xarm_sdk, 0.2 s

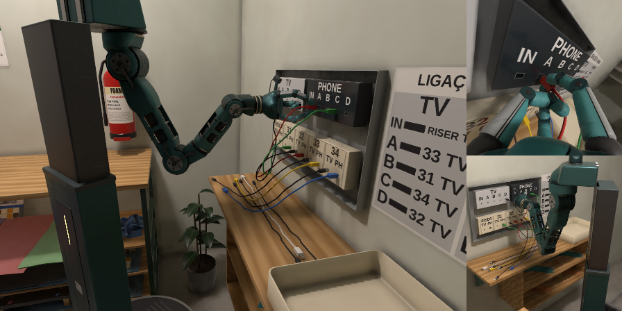R 393 -477 386, 23 -97 1, -97 -23 -2, 21, tips 0 30 106, 11 6 152, -12 7 152. Base. Camera -421 -826 493, 75 60 -30, 63 -78 1
arm.set_servo_cartesian([393.2, -476.8, 385.8, -56.9, -88.4, 160.3])
arm.set_gripper_position(123)
arm.move_thumb(0.0, 29.8, 106.5)
arm.move_index(11.1, 6.4, 151.6)
arm.move_middle(-12.3, 7.1, 152.4)
base.move(0.0, 0.0, 0.0)

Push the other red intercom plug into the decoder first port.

arm.set_servo_cartesian([397.3, -480.2, 385.7, -55.1, -88.4, 158.5])
arm.set_gripper_position(37)
arm.move_thumb(0.0, 29.7, 105.8)
arm.move_index(0.0, 0.7, 145.7)
arm.move_middle(-1.5, 1.2, 146.7)
base.move(-0.1, 0.0, 0.0)
